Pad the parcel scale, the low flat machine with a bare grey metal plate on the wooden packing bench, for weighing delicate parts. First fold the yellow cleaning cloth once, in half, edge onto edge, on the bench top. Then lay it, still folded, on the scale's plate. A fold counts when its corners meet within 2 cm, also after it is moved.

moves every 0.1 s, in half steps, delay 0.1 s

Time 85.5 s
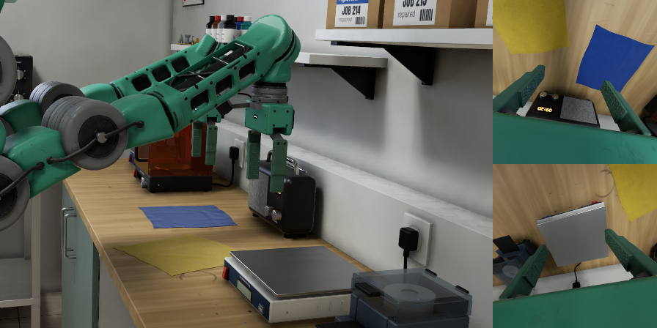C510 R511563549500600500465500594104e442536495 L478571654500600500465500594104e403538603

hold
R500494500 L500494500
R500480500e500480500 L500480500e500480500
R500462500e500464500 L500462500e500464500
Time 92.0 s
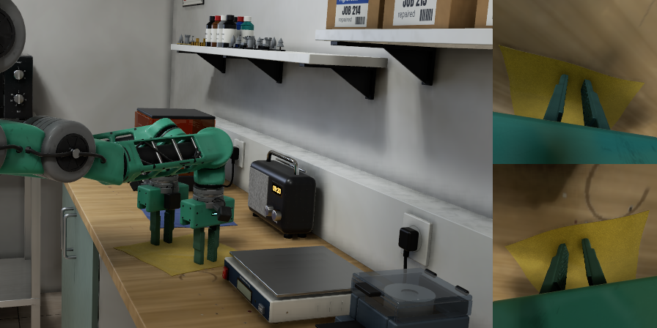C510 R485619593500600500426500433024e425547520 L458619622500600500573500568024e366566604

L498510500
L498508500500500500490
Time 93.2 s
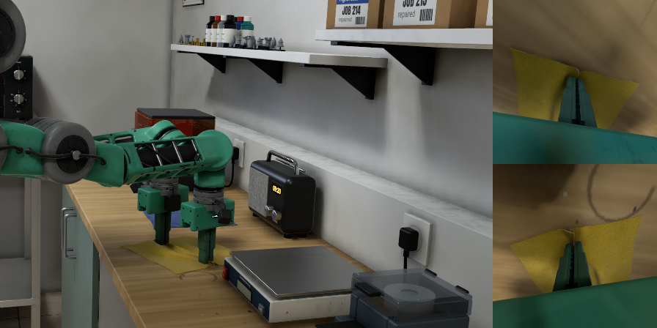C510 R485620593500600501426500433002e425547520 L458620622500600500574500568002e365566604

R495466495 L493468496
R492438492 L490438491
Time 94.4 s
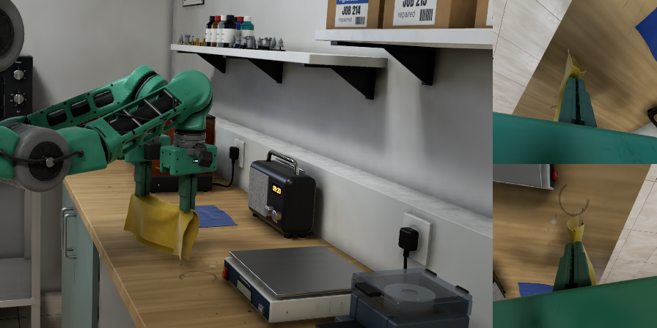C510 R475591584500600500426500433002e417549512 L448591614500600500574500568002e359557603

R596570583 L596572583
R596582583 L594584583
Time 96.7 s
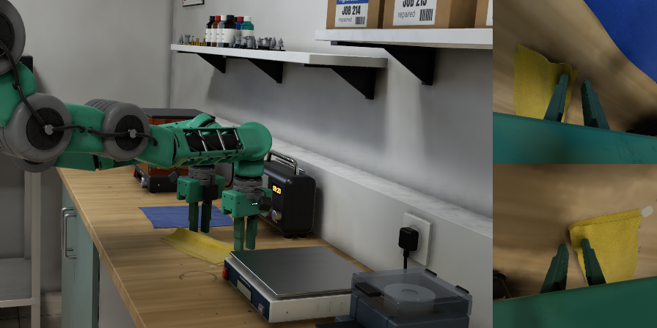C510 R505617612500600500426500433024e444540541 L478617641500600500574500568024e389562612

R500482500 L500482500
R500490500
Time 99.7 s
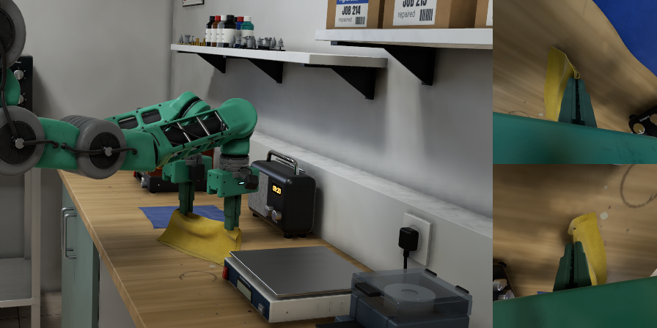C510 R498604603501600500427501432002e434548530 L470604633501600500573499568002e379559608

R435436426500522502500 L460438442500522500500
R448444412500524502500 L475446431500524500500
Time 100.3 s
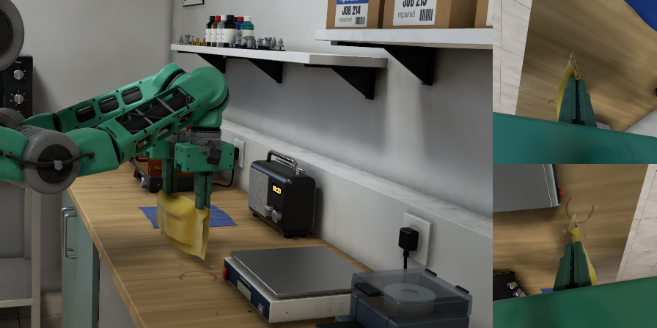C510 R483588578500600501413501450002e420550512 L463588612500600501587500550002e374554604

R522502394498518500500e473508455 L546500406498518500500e543496483
R519504406500516500500e475504464 L539502419498516498500e539500482
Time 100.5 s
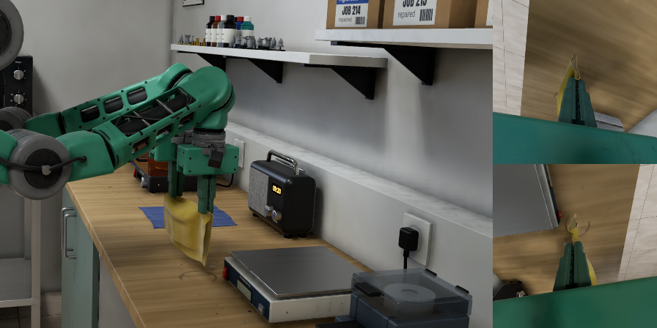C510 R485588567500600500410500456002e418551507 L468588602499600500590500544002e378553603

R517502424500512500500 L532502433500512498500e532498485
R513500441500510500500 L526500448500510500500
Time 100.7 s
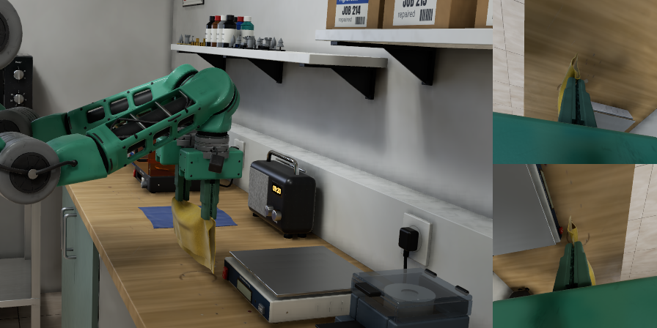C510 R487588558500600500408500460002e415552503 L472588594500600500592500539002e382553601

R508500465498506500500 L515500469500506500500
L507500487
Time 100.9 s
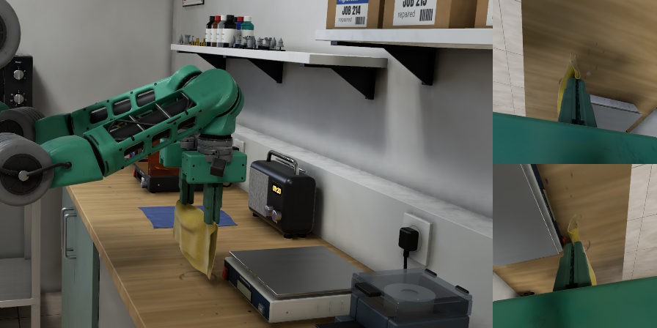C510 R489588552500600501407500464002e414552501 L474588589500600500593500536002e385552600

hold
hold
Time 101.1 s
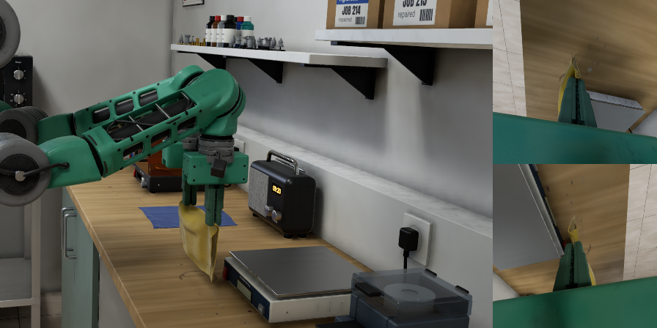C510 R489588550500600500406500465002e413552500 L475588587500600500594500535002e386552600

hold
hold
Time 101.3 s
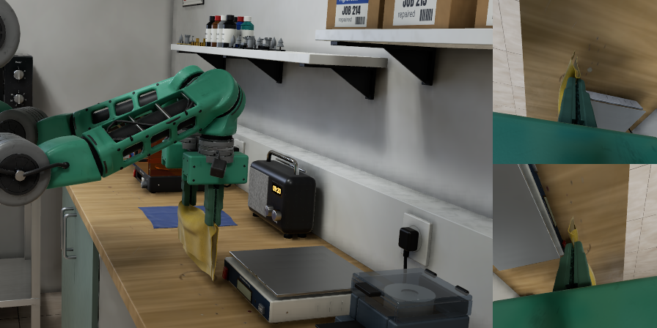C510 R489588550500600500406500465002e413552500 L475588587500600500594500535002e386552600

hold
B500498500
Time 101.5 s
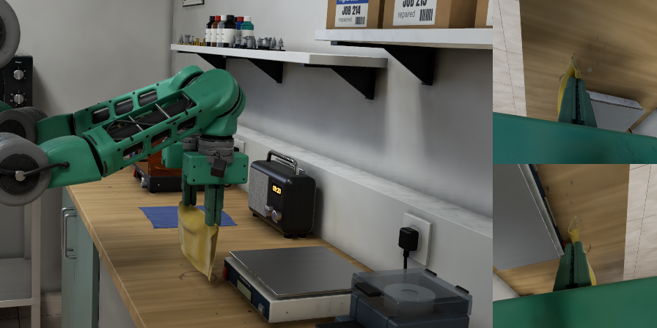C510 R489588550500600500406500465002e413552500 L475588587500600500594500535002e386552600

B502488500
B504473500
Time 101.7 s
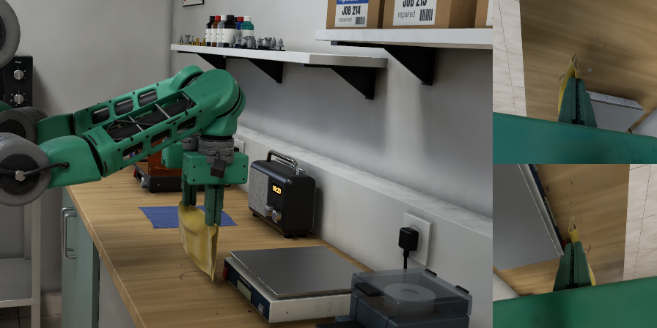C510 R489588550500600500406500465002e413552500 L475588587500600500594500535002e386552599

B507458500
B508448499
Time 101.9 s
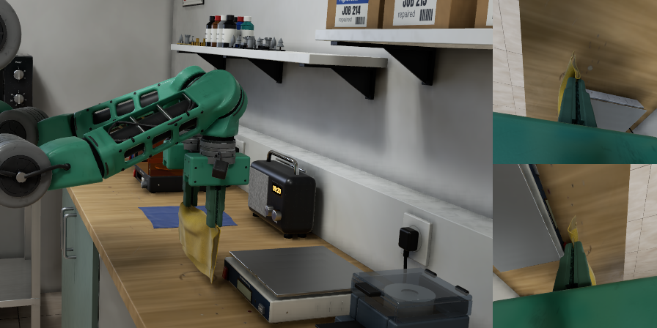C510 R491588547500600500406500465002e416552496 L477588584500600500594500535002e388552596

B508444499
B508448500
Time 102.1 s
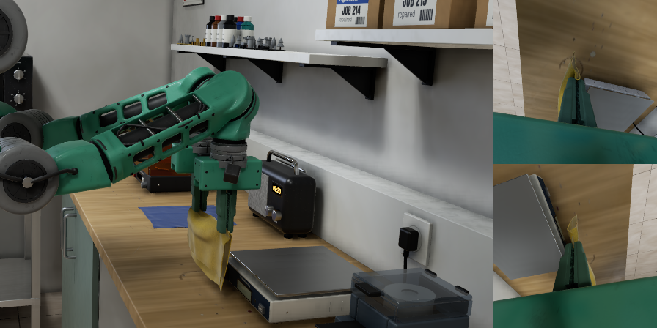C510 R497588537500600500406500465002e421552487 L483588574500600500594500535002e393552586

B506460500
B504476500
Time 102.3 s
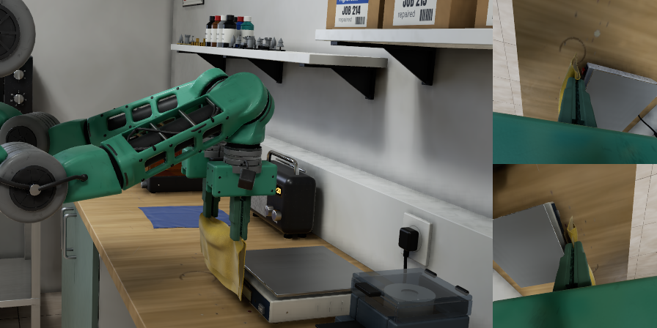C510 R502588526500600500406500465002e426552477 L489588563500600500594500535002e399552576

hold
hold
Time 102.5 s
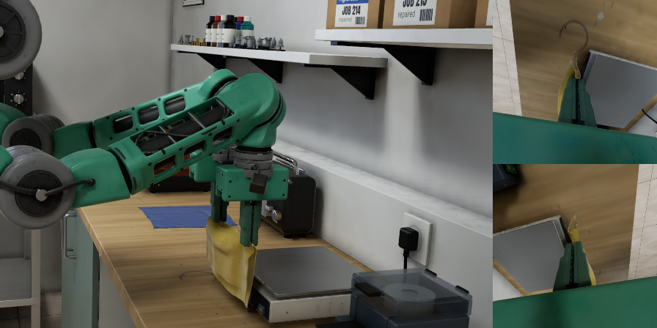C510 R505588521500600500406500465002e429552472 L492588558500600500594500535002e402552571

hold
hold
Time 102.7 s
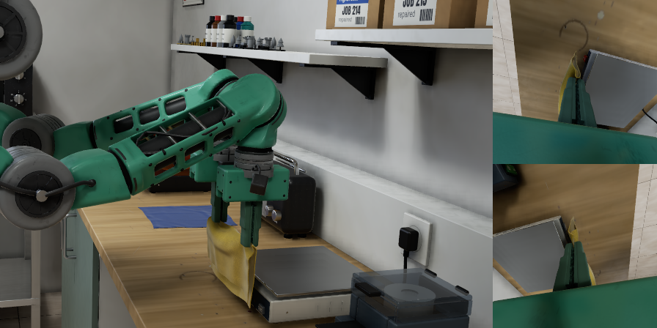C510 R505588521500600500406500465002e429552472 L492588558500600500594500535002e402552571

hold
hold
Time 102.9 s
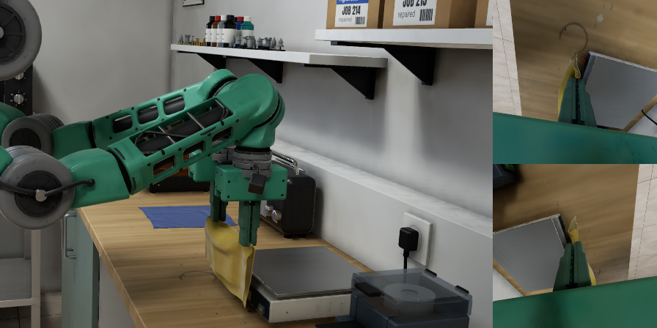C510 R505588521500600500406500465002e429552472 L491588559500600500594500535002e402552571

hold
hold
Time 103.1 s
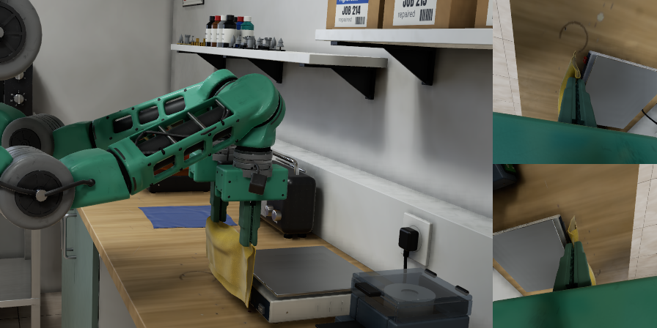C510 R505588521500600500406500465002e429552472 L491588559500600500594500535002e402552571

hold
hold
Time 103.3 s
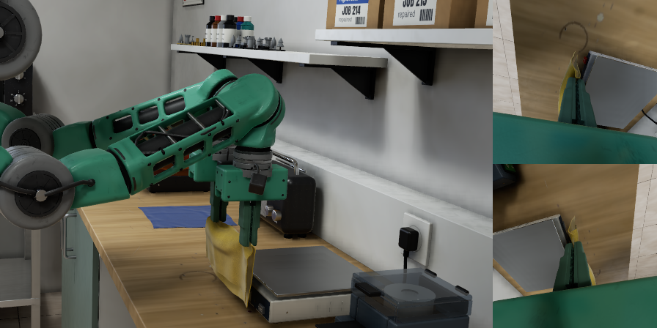C510 R505588521500600500406500465002e429552472 L491588559500600500594500535002e402552571

hold
R504500501 L504500501
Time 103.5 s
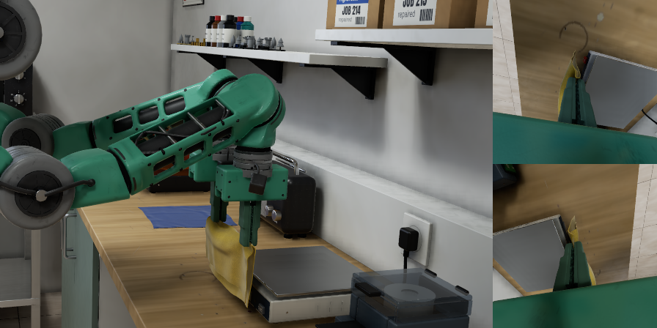C510 R505588521500600500406500465002e429552472 L491588559500600500594500535002e402552571

R521502507 L521502507
R542504516 L542504516
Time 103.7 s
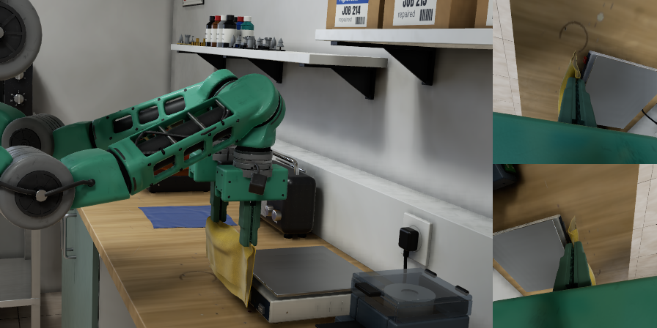C510 R505588521500600500406500465002e429552472 L491588559500600500594500535002e402552571

R566504523 L565504523
R580504528 L578504528
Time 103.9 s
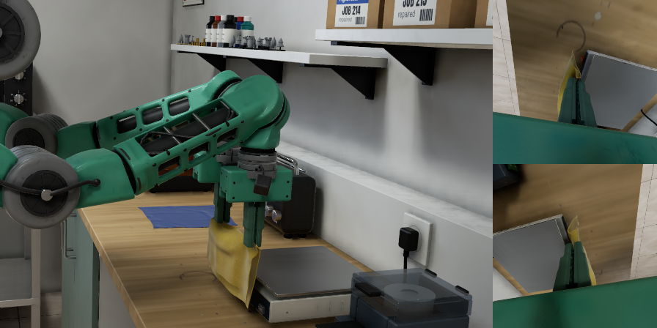C510 R508588522500600500406500465002e432552474 L494589560500600500594500535002e405552571

R587510530 L586510530
R591516531 L589516533
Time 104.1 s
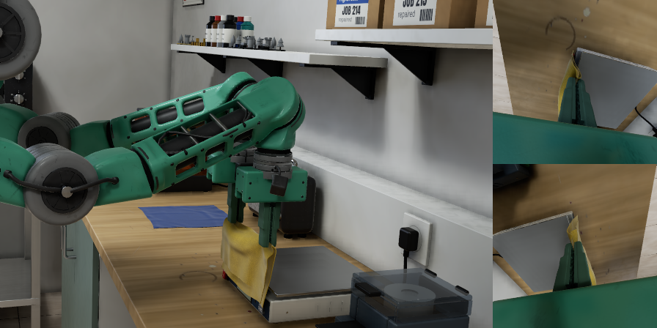C510 R515589525500600500406499465002e438551477 L501589562499600500594500535002e411551571

R591528533 L591528533
R589536533 L589536531
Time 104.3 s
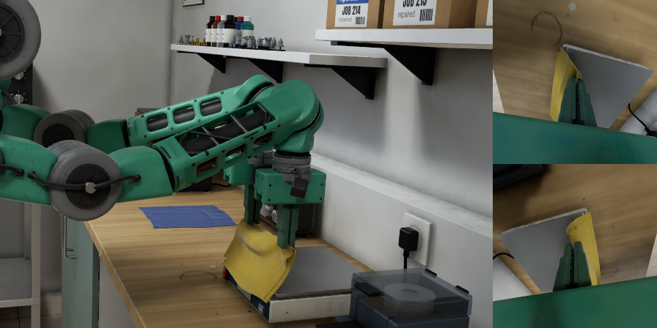C510 R524590528499600499406499465002e445550481 L509590565499600500594501535002e418549572

R584544529 L584544529
R578546528 L578546528
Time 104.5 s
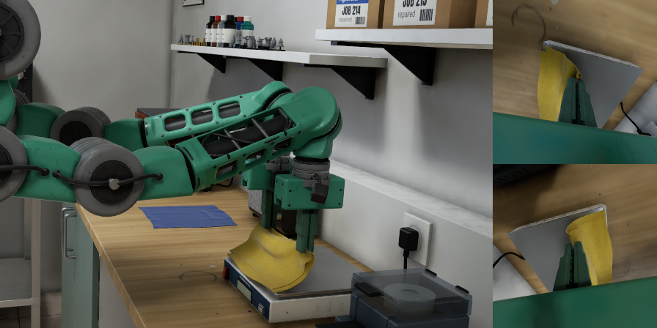C510 R532593531499600499406499465002e453549485 L518594569499600500594501535002e425547572

R570546524 L570546524
R563544522 L563542522
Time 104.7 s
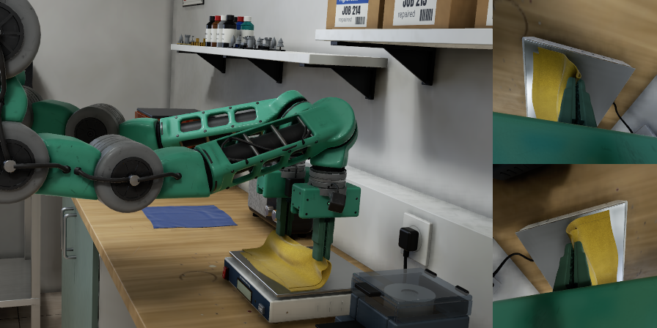C510 R539598534499600499406499465002e459548488 L525598571499600500594501535002e432545573

R549534517 L549534517
R538528515 L536526512
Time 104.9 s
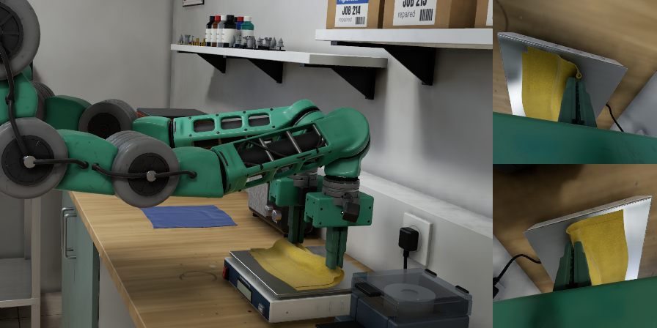C510 R546602536499600499406499465002e464547490 L531602574499600500594501535002e437543574

R521516509 L521516507
hold
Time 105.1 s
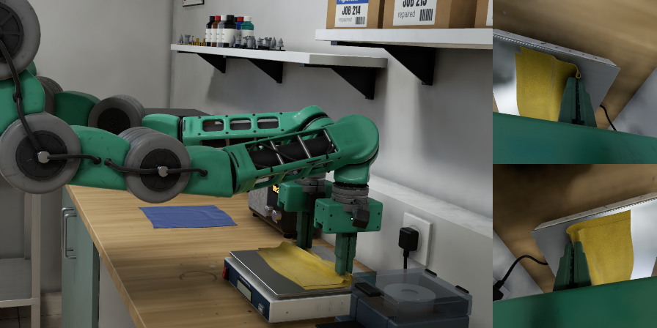C510 R549604538500600500406500465002e467546492 L535604575500600500594500535002e441541575

L502502500
hold
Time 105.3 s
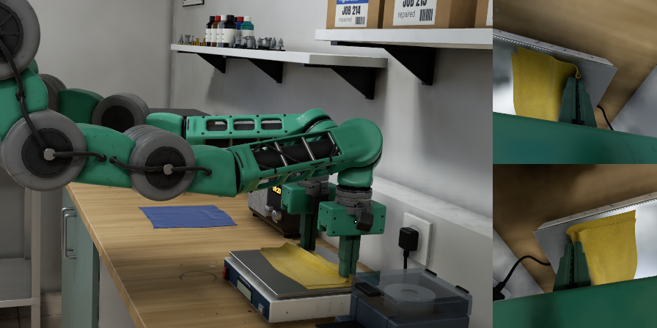C510 R551605538500600500406500465002e468545492 L537605575500600500594500535002e442540575

R500502500
hold
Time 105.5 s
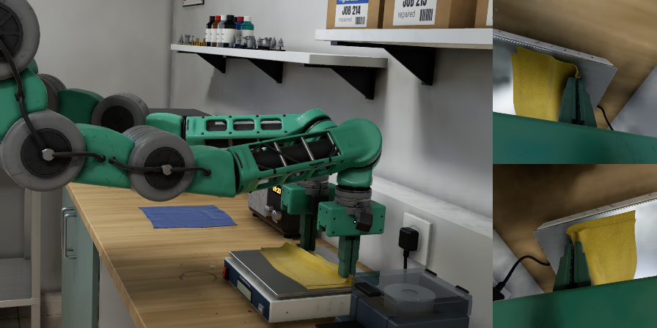C510 R550605538500600500406500465002e468545492 L536605575500600500594500535002e442540575

R500502500500500500512 L500500500500498500512
R500498500 L500498500
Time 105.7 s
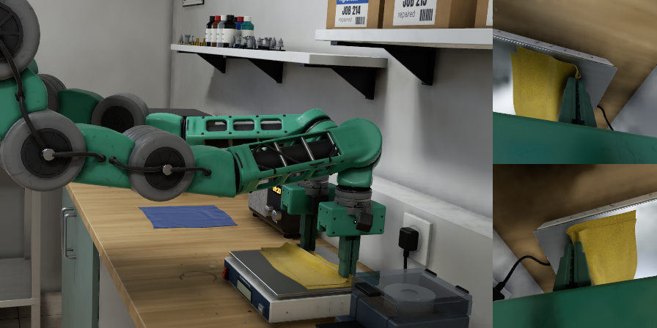C510 R551605538500600500406500465002e468545492 L536605575500600500594500535002e442540575

R500496500500500500522 L500496500500500500522
R502494500 L502494500
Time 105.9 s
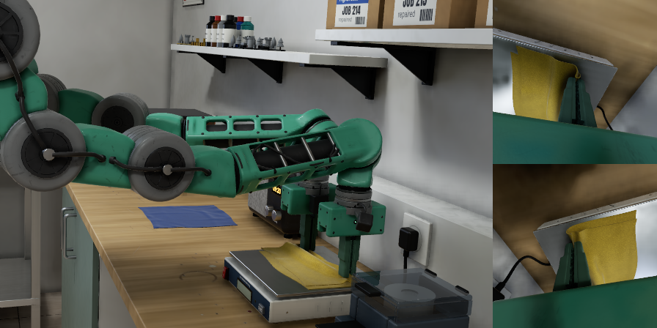C510 R551605538500600500406500465002e468545492 L536605575500600500593500536004e442540575

R506492501500500500526 L505492503500500500521
R510490502 L509490504
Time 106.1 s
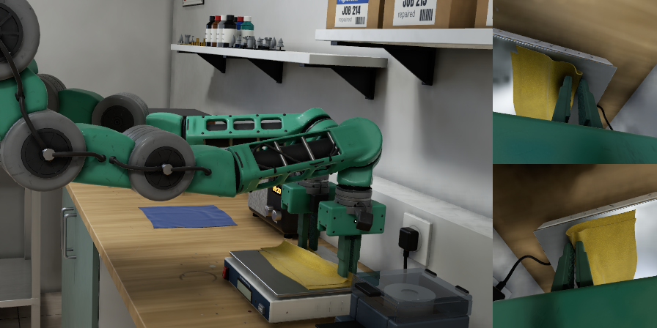C510 R551605538500600500406500465009e468545492 L537605575500600500594500535017e442540575

R511486505500500500521 L511486505500500500512
R507478504 L508476502
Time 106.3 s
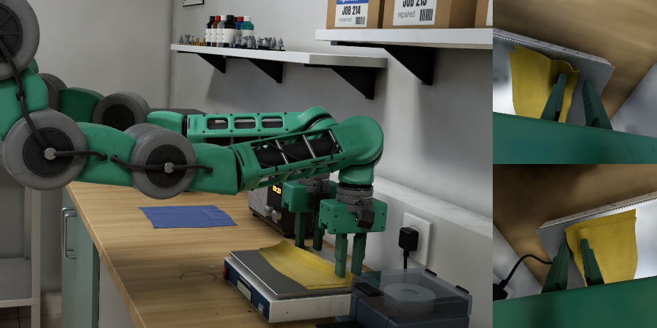C510 R551604538500600500406500465026e469544493 L537604576500600500593500536030e443539575

R500464500500500500517 L500464500500500500518
R489450495 L489450495
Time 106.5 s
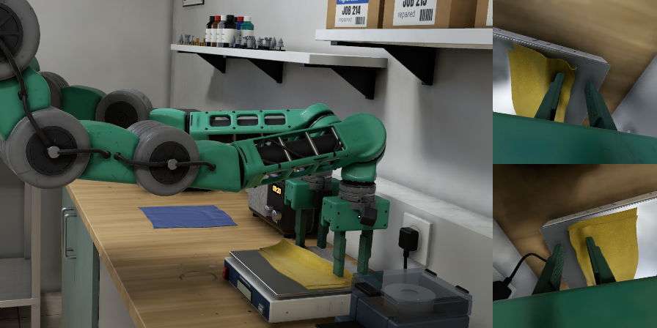C510 R552602539500600500406500465038e470543493 L538602576500600500594500535038e444537575

R477440491500500500523 L477440493500500500524
R462430487 L460432485
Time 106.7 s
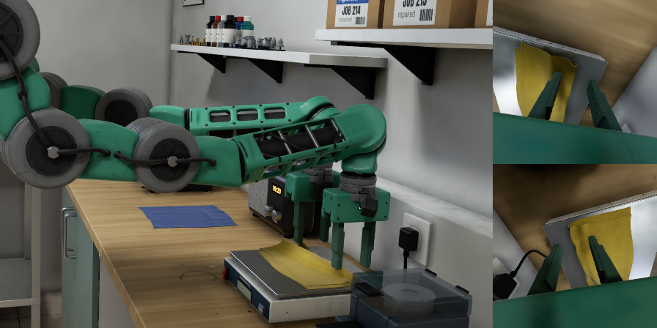C510 R552599539500600500406500465047e469542493 L538599576500600500594500535046e443537575

R447428482500500500523 L447428482500500502523
R432430476 L434430475
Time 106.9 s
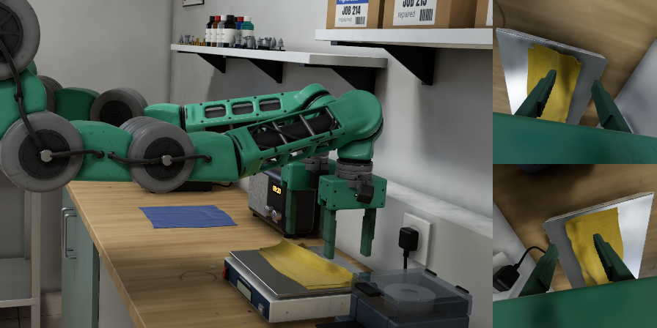C510 R549591537500600500406500465066e467542492 L535591575500600500594499535066e440538575

R424438473500500502533 L426436473500500502533
R426448475 L426448473
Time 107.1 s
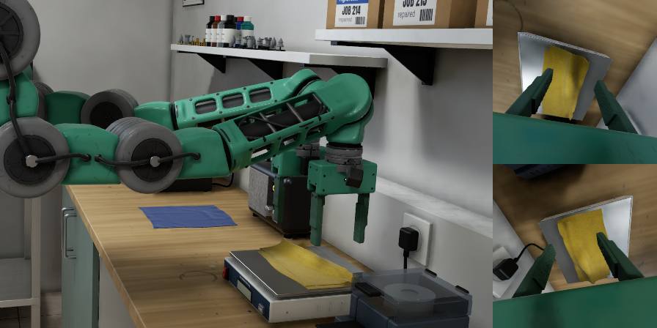C510 R543585535501600500406501465079e462542490 L529585573500600500593500536079e436539574

R434458477 L434458477
R453474483 L453474483
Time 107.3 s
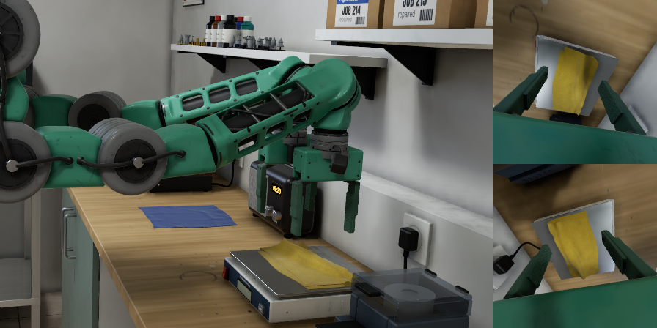C510 R536579533501600500406501465097e457542487 L522579570500600500593500535097e430540573

R470486489 L470486487
R487496495
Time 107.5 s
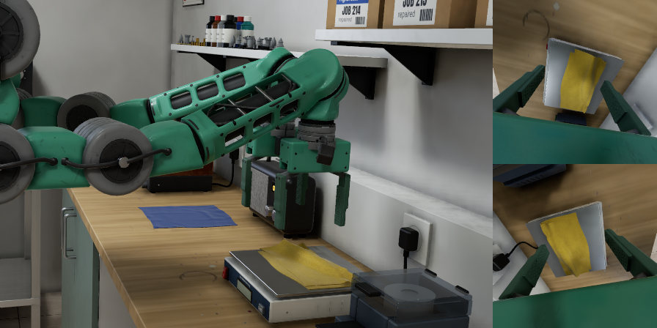C510 R531576531500600500406501465104e453542485 L517576568500600500593500536104e426540572

Re491486494 L494498499e492488498
Le496486501
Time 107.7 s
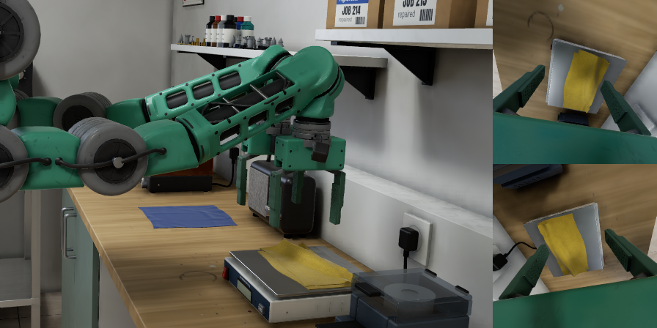C510 R529576530500600500406500465104e452542484 L515576567500600500593500536104e425540572

R500500500
L500502500
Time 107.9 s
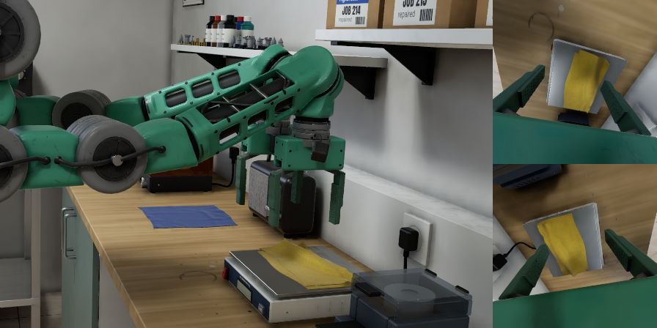C510 R529576530500600500406500465104e452541484 L515575567500600500594500535104e424539572

hold
hold
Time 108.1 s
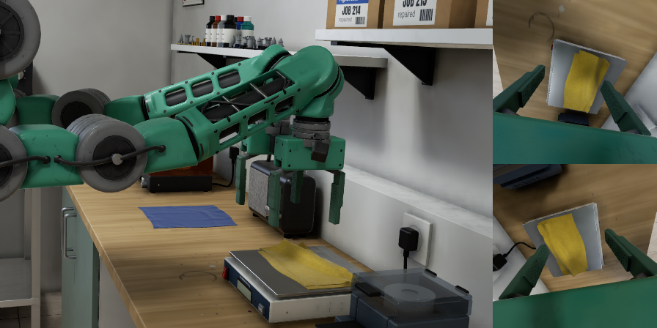C510 R529576530500600500406500465104e452541484 L515576567500600500593500536104e424539572

hold
hold
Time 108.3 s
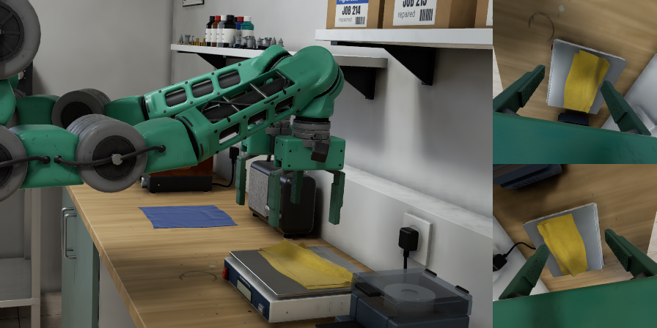C510 R529576530500600500406500465104e452541484 L515576567500600500593500536104e424539572

hold
hold
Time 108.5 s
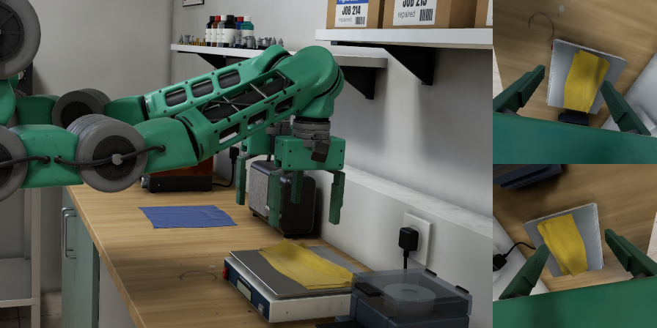C510 R529576530500600500406500465104e452541484 L515576567500600500593500535104e424539572

hold
hold
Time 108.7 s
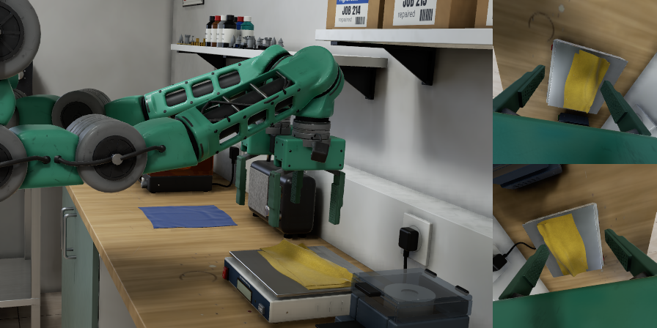C510 R529576530500600500406500465104e452541484 L515576567500600500593500535104e424539572

hold
hold
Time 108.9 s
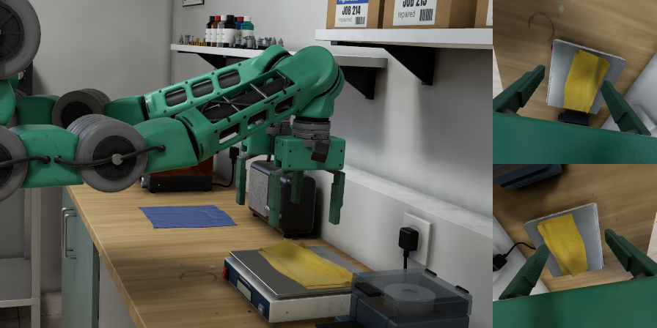C510 R529576530500600500406500465104e452541484 L515576567500600500593500535104e424539572

done
